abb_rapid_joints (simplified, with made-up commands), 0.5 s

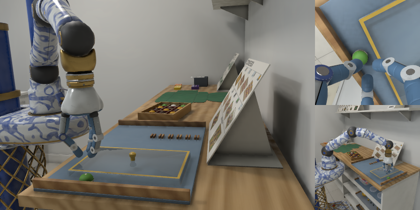R joints 50 49 1 65 -1 66 -80, 441 -449 87, 0 0 -100, 85 52 0, 17, tips 0 -16 147, 14 8 146, -14 8 146. Torso joints 505. Base. Camera 729 -1019 307, -20 96 -19, 98 19 -4
MoveAbsJ [50.5,49.2,1.4,64.9,-1.2,66.1,-80.3], v10, fine, tool0;
g_MoveTo 16.7;
Set_thumb [0.0,-16.5,146.6];
Set_index [14.1,8.5,146.4];
Set_middle [-14.1,8.0,146.4];
Set_torso [504.6];
Set_base [0.0,0.0,0.0];

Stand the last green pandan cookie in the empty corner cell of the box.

MoveAbsJ [51.8,53.0,1.6,62.0,-1.2,64.7,-82.0], v60, fine, tool0;
g_MoveTo 16.9;
Set_thumb [0.0,-16.6,146.6];
Set_index [14.2,8.6,146.4];
Set_middle [-14.1,8.1,146.4];
Set_base [0.0,0.1,0.0];
